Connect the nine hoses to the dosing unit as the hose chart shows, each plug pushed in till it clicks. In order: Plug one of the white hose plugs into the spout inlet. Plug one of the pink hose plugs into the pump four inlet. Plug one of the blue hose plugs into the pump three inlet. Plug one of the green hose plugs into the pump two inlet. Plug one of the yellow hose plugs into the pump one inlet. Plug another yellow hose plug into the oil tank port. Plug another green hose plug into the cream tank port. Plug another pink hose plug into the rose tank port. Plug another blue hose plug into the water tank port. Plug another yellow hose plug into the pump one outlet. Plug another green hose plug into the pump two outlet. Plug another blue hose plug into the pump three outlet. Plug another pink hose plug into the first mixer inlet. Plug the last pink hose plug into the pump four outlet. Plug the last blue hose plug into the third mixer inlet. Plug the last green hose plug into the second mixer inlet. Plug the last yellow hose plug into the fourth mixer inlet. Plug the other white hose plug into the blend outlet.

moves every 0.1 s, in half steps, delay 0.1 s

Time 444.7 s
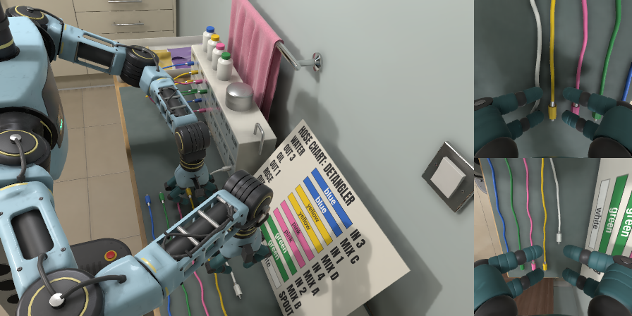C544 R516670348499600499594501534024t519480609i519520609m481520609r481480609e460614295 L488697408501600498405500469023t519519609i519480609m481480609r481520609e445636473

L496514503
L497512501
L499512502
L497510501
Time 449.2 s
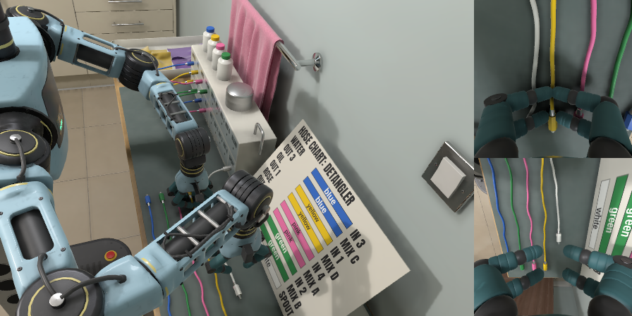C544 R516670348499600499594501534024t519480609i519520609m481520609r481480609e460614295 L488701408501600498405500469000t519506610i519492610m481487608r481511608e445638472

L497478501
L496480503
L496484509500502500500
L492486516
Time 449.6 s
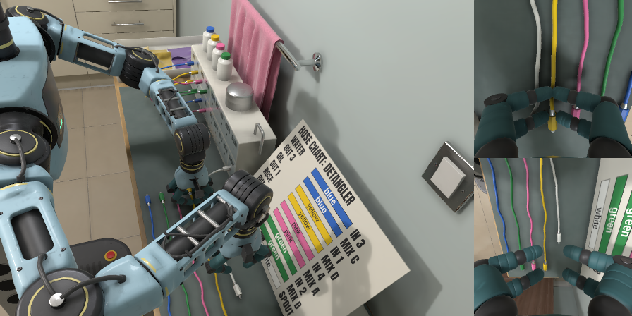C544 R516670348499600499594501534024t519480609i519520609m481520609r481480609e460614295 L488697408501600498405500469000t519506610i519492610m481487609r481511608e445636473

L487488527500504500500
L483488536500504500500
L479488548500506500500
L476488559502506501500
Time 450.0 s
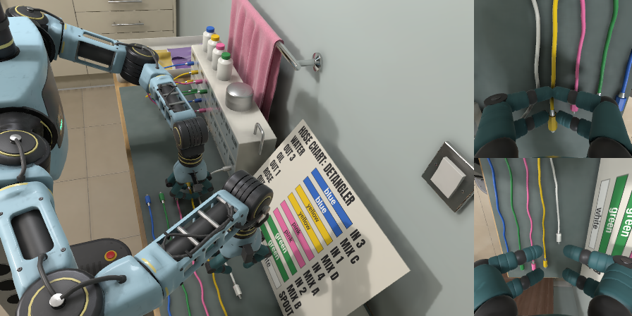C544 R516670348499600499594501534024t519480609i519520609m481520609r481480609e460614295 L487695412501600498404500471000t519506610i519492610m481487609r481511608e445636477

L472488568502508501500
L468488576502508501500
L466488581502512501500e468488576
L464490585502512501500
